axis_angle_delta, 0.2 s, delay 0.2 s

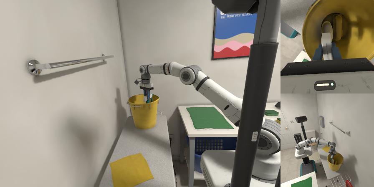R 544 513 1133, 0 1 -100, 68 73 1, 24. Camera -470 416 1492, 94 14 -30, 12 -99 -9

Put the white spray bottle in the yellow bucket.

position: 0.0 -0.1 -0.1; rotation: -1.00 0.01 -0.06 0.1; gripper: 6.0
